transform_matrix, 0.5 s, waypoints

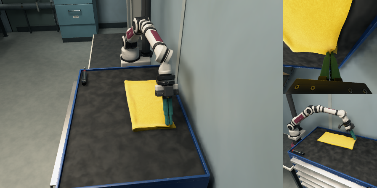R 641 101 987, 53 2 -85, -4 100 0, 3. Camera 1242 -64 1585, -79 8 -61, 11 99 0
matrix: -0.847 -0.037 0.530 0.641 -0.033 0.999 0.018 0.101 -0.530 -0.002 -0.848 0.987; gripper: 0.003

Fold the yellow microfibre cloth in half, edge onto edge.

matrix: -0.846 -0.039 0.532 0.642 -0.034 0.999 0.020 0.103 -0.532 -0.001 -0.847 0.983; gripper: 0.026
